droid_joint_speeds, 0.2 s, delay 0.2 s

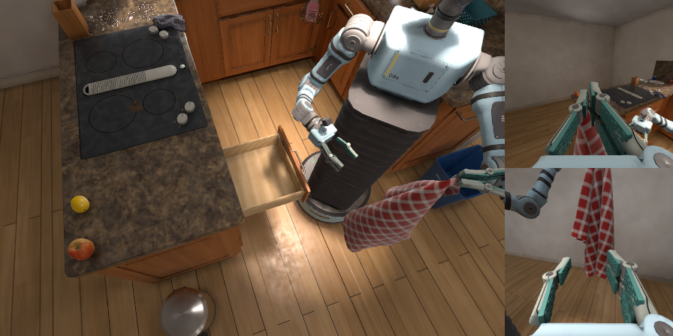R joints 0 21 122 87 -58 129, 391 -76 1144, 47 88 -8, 88 -47 0, 60. L joints 64 24 84 97 -82 150, 514 136 1441, 34 -94 0, -94 -34 0, 3. Torso joints 472. Camera 923 -159 1970, -39 -20 -90, -45 89 0

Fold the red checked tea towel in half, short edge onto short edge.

[0.00, 0.00, 0.00, 0.00, 0.00, 0.00, 0.50, 0.00, 0.00, 0.00, 0.00, 0.00, 0.00, 1.00, 0.000]
